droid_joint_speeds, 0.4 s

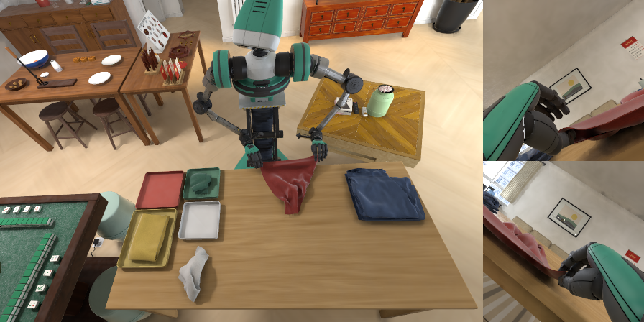R joints -6 36 -52 111 -88 -36 107, 383 -33 21, 70 26 -67, 62 23 75, 0, tips 14 53 122, 21 65 125, 4 65 125, -12 63 121, -27 65 109. L joints 25 70 -89 107 -90 -80 145, 398 277 65, 91 -10 -41, -40 4 -91, 25, tips 15 -27 124, 21 -67 125, 4 -68 126, -13 -68 122, -28 -69 109. Torso joints 288. Base. Camera 1188 -31 1108, -61 -8 -79, -1 100 -9

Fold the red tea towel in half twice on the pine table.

[0.00, 0.00, 0.00, 0.00, 0.00, 0.00, 0.00, 1.00, 0.000, 0.000, 0.000, 0.000, 0.000, 0.000, 0.000, 0.000, 0.000, 0.000, 0.000, 0.000, 0.000, 0.000, 0.000, 0.00, 0.00, 0.00, -0.01, 0.00, 0.00, 0.01, 0.81, 0.000, -0.012, 0.000, 0.000, 0.007, 0.001, -0.001, 0.007, -0.001, 0.000, 0.019, 0.000, 0.000, 0.017, 0.000, 0.000, 0.000, 0.000, 0.000]
